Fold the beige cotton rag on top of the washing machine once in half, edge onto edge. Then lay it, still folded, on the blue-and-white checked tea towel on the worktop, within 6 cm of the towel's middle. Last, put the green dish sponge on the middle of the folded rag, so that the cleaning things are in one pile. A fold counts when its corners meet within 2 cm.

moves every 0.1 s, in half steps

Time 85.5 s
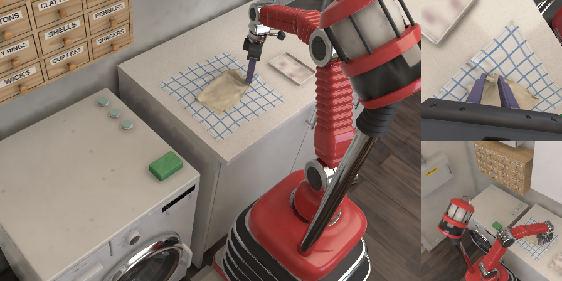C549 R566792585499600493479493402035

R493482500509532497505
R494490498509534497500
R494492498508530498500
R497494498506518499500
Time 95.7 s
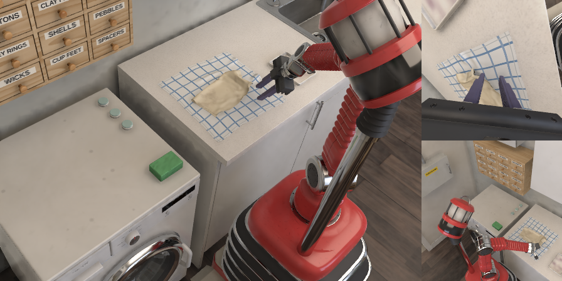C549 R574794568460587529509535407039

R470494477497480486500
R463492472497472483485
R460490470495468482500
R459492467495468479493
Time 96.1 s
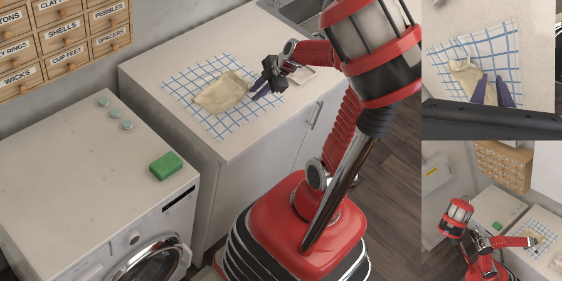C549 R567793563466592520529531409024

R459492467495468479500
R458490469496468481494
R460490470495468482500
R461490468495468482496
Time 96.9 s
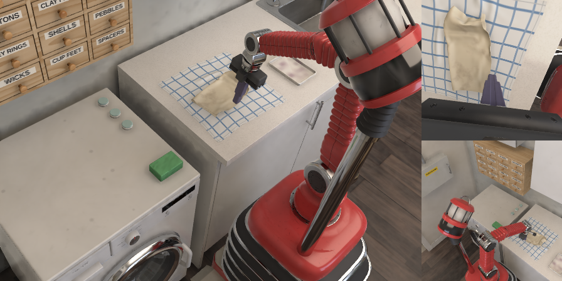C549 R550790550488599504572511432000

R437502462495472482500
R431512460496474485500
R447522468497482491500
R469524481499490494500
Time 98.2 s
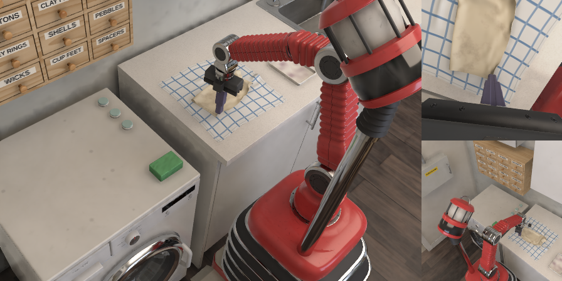C549 R536796542500600500584500446000

R500512500499498502500
R499510502
R499510502
R499510502
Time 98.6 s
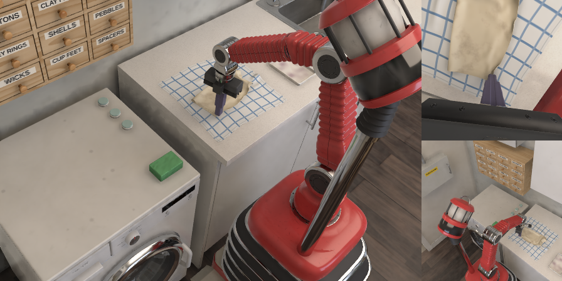C549 R536799542500600500585500447000

R498510499
R498508499
R500504500
R500498500
hold
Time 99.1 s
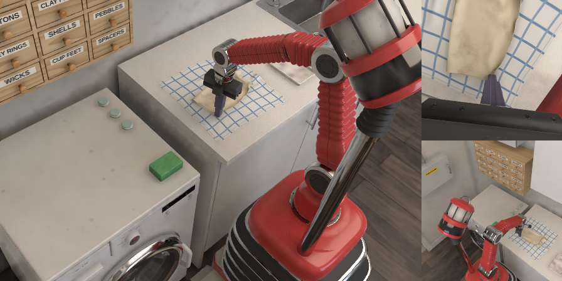C549 R535800542500600500585500447000

hold
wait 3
R500496500
R501480498
R499462497500500500520
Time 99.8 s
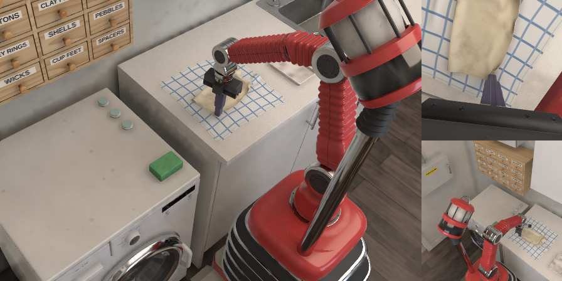C549 R535798542499600500585500447000

R493450485
R484450470501502498540
R481460460
R480472462498500499500
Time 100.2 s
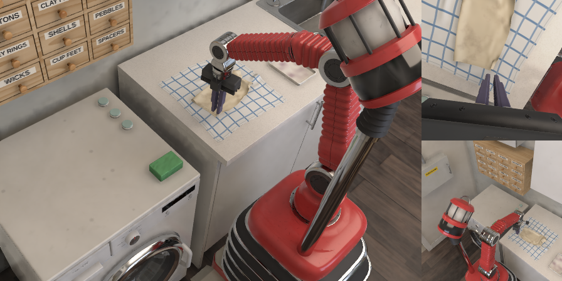C549 R532790536500600501584500446015

R487486477
hold
hold
hold
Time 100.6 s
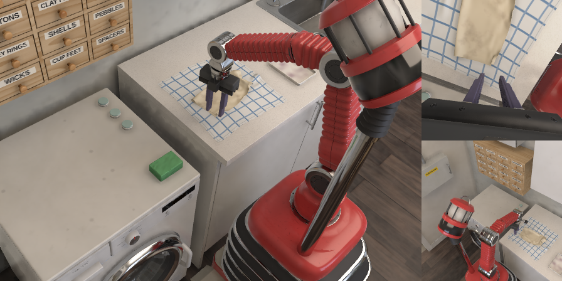C549 R531789534500600500585500447040

hold
hold
R489496485500504500506
R474496470500508500520
R456494448502512501500
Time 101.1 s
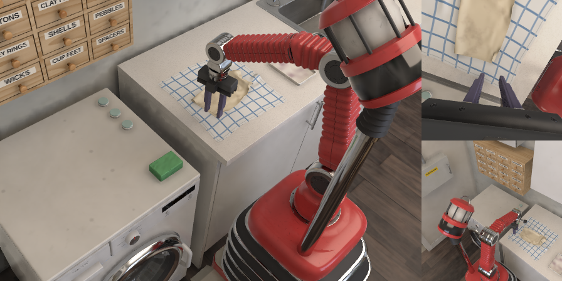C549 R529788531500600500583500444040

R441494433502516501534
R434494423500520500500
R430496421500520500530
R430496421500520500500
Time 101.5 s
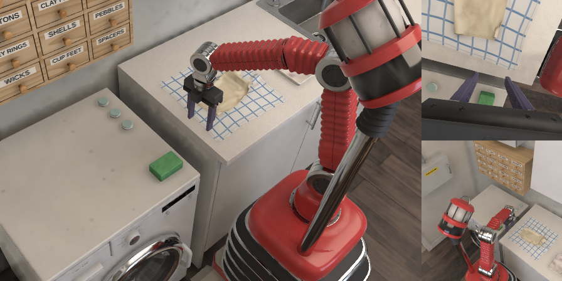C549 R516788517500600501575500434076

R432498422499518502516
R438508431499514502500
R447522439499508502500
R454532447
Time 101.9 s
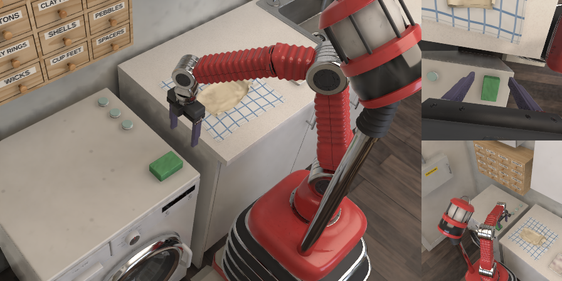C549 R503790502500600501568500427092

R457536449
R456538451
R458538452
R465534459
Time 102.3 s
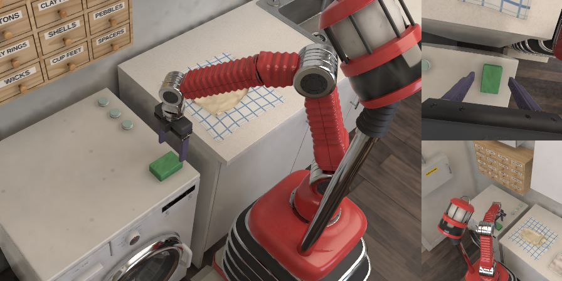C549 R494798492500600500568500427092

R474524468
R484512482
hold
hold
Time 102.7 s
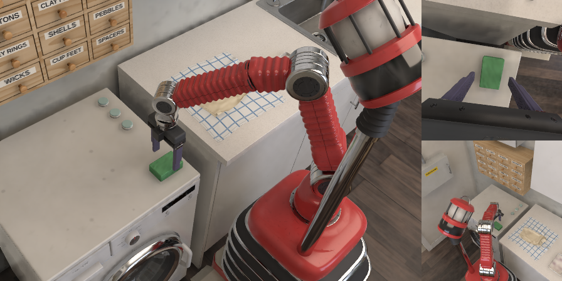C549 R490801488500600500568500427092

R500498500
R500500500500502500497
R504512505
R507524507
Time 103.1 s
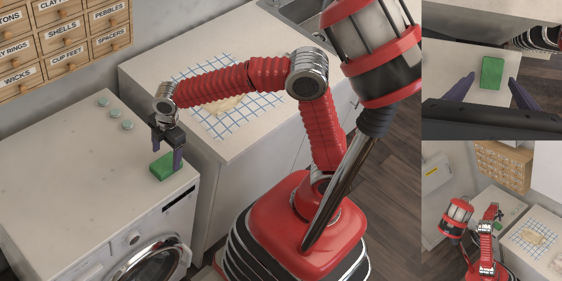C549 R491803489500600500568500426092

R505536506
R503540502500500500493
R502540501
R502534501
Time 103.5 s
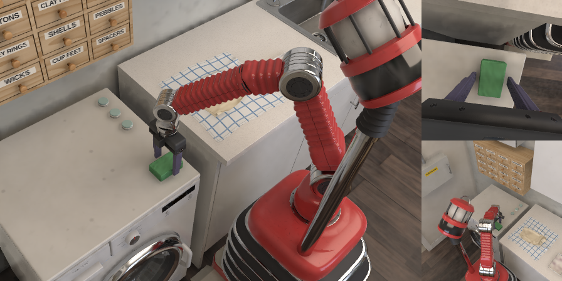C549 R491811489500600500568500426084

R500520500
hold
hold
R500496500500500500467
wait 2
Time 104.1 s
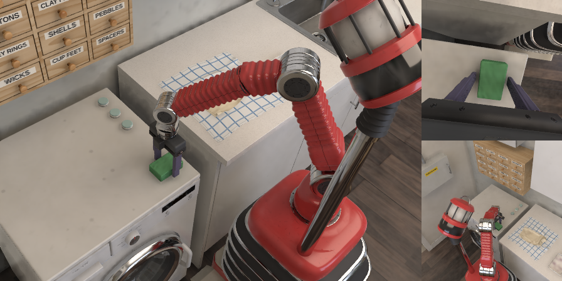C549 R491813489500600500568500426084

hold
hold
hold
hold
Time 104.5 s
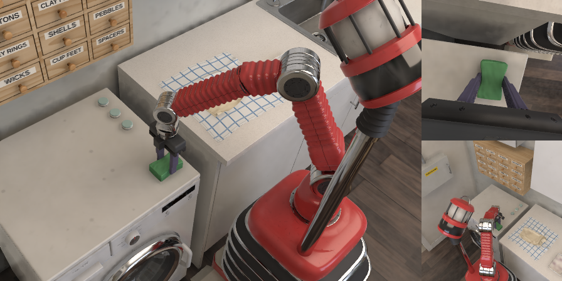C549 R491813489500600500568500426053

hold
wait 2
R500476500
R502452501
R507420512
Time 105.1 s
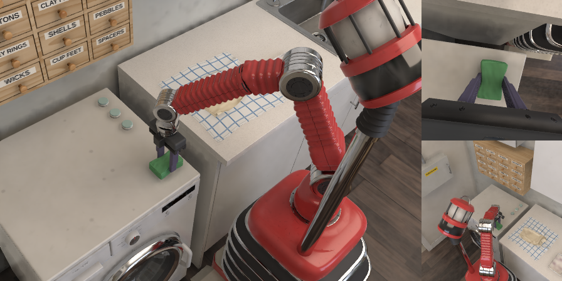C549 R491809489500600500568500426053

R516402526
R527398545
R539412560
R548438579500498500500
